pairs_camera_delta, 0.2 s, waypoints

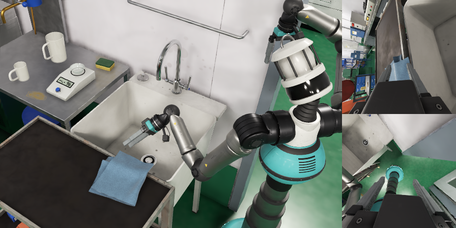R 428 -222 1419, -5 73 68, 97 -13 21, 80. L -180 127 1500, -80 58 14, 31 20 93, 44. Camera 2072, 4 -73 -68

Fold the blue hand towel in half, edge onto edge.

R: position x=+0 y=+0 z=+0 | L: position x=-19 y=+3 z=-11 rotation rx=+6.3 ry=+2.8 rz=-4.7
